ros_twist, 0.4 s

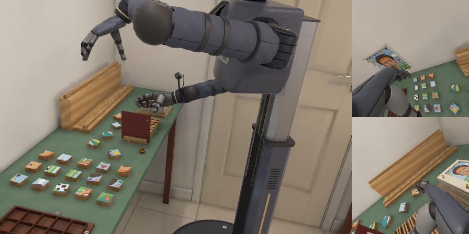R 351 -309 883, 81 44 -40, 44 -89 -9, 96, tips 15 -29 113, 21 122 114, 4 122 115, -13 123 111, -29 119 90. L 508 -29 1183, 0 0 -100, -100 0 0, 96, tips 15 12 123, 21 -106 124, 4 -106 125, -13 -107 122, -28 -104 102. Base. Camera 466 1025 1470, -17 -89 -42, -98 15 8

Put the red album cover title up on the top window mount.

right_twist: {linear: {x: 0.024, y: 0.089, z: -0.010}, angular: {x: 0.16, y: -0.26, z: 0.59}}
right_gripper: {position: 0.096}
right_thumb: {thumb_x: 0.000, thumb_y: 0.000, thumb_z: 0.000}
right_index: {index_x: 0.000, index_y: 0.000, index_z: 0.000}
right_middle: {middle_x: 0.000, middle_y: 0.000, middle_z: 0.000}
right_ring: {ring_x: 0.000, ring_y: 0.000, ring_z: 0.000}
right_little: {little_x: 0.000, little_y: 0.000, little_z: 0.000}
left_twist: {linear: {x: 0.000, y: 0.000, z: 0.000}, angular: {x: 0.00, y: 0.00, z: 0.00}}
left_gripper: {position: 0.096}
left_thumb: {thumb_x: 0.000, thumb_y: 0.000, thumb_z: 0.000}
left_index: {index_x: 0.000, index_y: 0.000, index_z: 0.000}
left_middle: {middle_x: 0.000, middle_y: 0.000, middle_z: 0.000}
left_ring: {ring_x: 0.000, ring_y: 0.000, ring_z: 0.000}
left_little: {little_x: 0.000, little_y: 0.000, little_z: 0.000}
cmd_vel: {linear: {x: 0.000, y: 0.000}, angular: {z: 0.000}}
